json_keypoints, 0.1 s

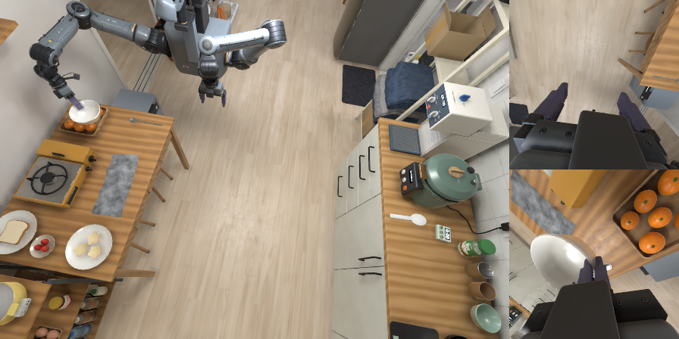R 456 -549 248, 21 30 -93, -53 -76 -37, 8. L 369 170 386, 0 0 -100, 0 -100 0, 94. Base. Camera 1123 439 1342, -41 -1 -91, -17 98 7
{"right": {"points": [430.5, -584.5, 359.8, 463.3, -538.0, 253.3, 448.3, -559.4, 243.0]}, "left": {"points": [369.3, 169.5, 505.6, 369.2, 112.5, 385.6, 369.2, 226.5, 385.5]}, "base": [0.0, 0.0, 0.000]}

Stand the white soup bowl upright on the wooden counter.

{"right": {"points": [431.0, -584.8, 360.7, 462.1, -540.7, 253.0, 451.4, -556.0, 245.5]}, "left": {"points": [369.9, 169.8, 506.0, 369.9, 112.7, 386.0, 369.9, 226.7, 385.9]}, "base": [11.9, 55.5, -0.001]}
